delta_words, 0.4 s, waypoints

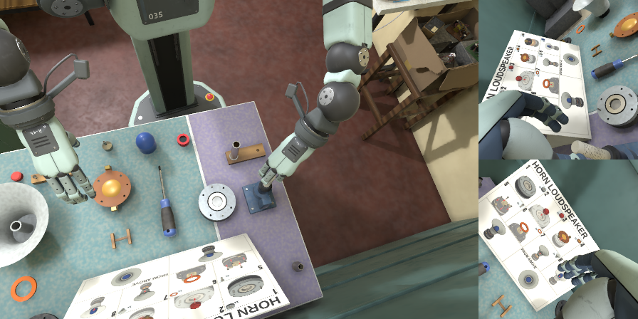R -221 494 157, 0 100 0, 38 0 -92, 81, tips 13 -10 103, 18 89 104, 3 89 105, -11 90 102. L 135 584 199, -2 100 -2, 68 3 73, 37, tips 13 -15 105, 20 -63 106, 6 -64 105, -9 -34 55. Base. Camera 807, 10 93 35, 99 -10 0

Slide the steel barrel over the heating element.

R right 0 tipaway 0 L left 32 away 52 tipaway 1 tipright 1 open 1t500501500i500500500m500500500r500500500 B500500500
